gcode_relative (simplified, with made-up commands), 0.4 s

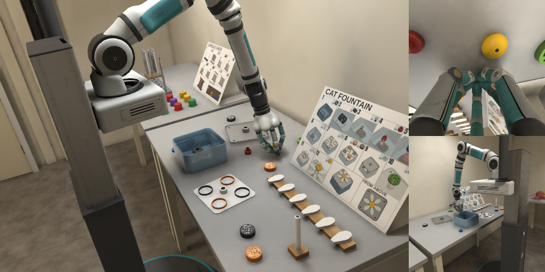R 554 -87 33, 10 -24 -96, 36 -89 26, 5, tips 0 -11 145, 12 -3 145, 7 9 145, -6 8 143, -12 -3 145. Base. Camera -122 -983 686, 36 82 -45, 87 -46 -14

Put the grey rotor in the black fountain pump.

G91 G1 X0.1 Y0.7 Z13.1 A0.0 B0.0 C0.0 S0.0
M100 (index) -1.0 0.0 1.0
